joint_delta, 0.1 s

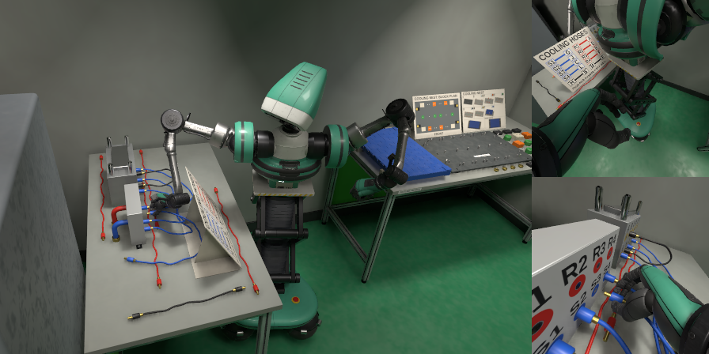R joints 33 112 -80 124 -120 91 16, 94 -594 915, -3 -45 -89, -93 -31 19, 13, tips 16 34 124, 24 62 125, 6 62 124, -10 43 56, -22 42 51. L joints -2 132 0 117 -20 88 94, 254 291 1143, -35 20 -92, 32 94 9, 29, tips 15 -25 124, 24 -69 125, 7 -68 125, -10 -40 66, -21 -39 60. Torso joints 320. Base. Camera 1524 -285 2093, -82 11 -56, 8 99 8

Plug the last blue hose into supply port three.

R492491501479473494504487t500516494i499494498m500492497r500500500l501499501 L501500499500500500500501t500500500i500500500m500499500r500500500l500499499 B500500500
